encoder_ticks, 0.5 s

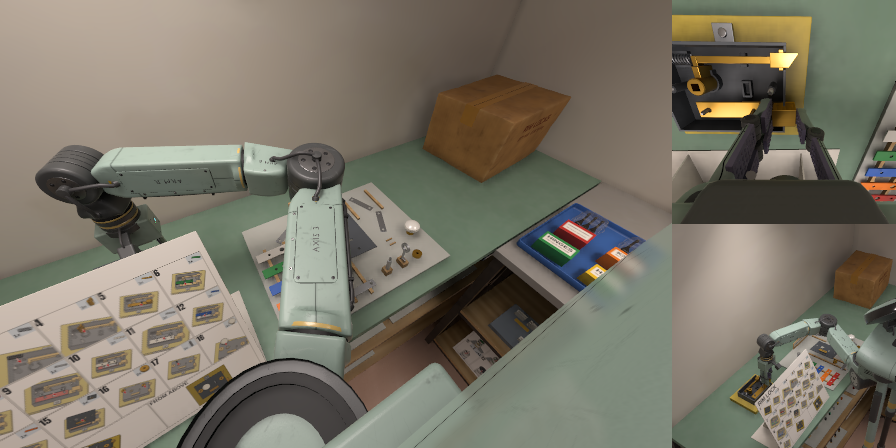R joints 36 97 -83 106 -81 95 -110, 686 150 73, 0 0 -100, 1 -100 0, 29. Torso joints 616. Base. Head -30 48. Camera 224 -39 544, 58 -34 -74, -50 -87 0
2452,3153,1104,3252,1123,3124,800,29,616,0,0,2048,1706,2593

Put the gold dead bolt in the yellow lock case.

2456,3145,1095,3258,1113,3114,800,19,616,0,0,2048,1707,2593
